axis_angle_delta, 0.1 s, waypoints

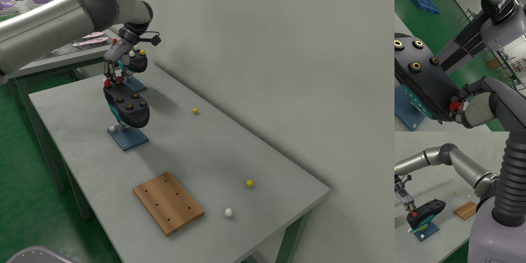R 473 -200 183, -2 1 -100, -88 48 2, 9, tips 8 27 104, 20 48 105, 6 51 106, -8 36 47. Base. Camera -194 -743 619, 73 31 -61, 40 -92 2

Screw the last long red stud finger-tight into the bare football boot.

position: 0.2 0.3 -0.1; rotation: -0.05 -0.10 -0.99 5.5; gripper: 0.0; thumb: 1.1 2.0 -0.7; index: -0.2 -0.9 -0.3; middle: -0.2 -1.3 -0.7; ring: 0.0 -0.1 0.1
base: 0.0 0.1 0.1
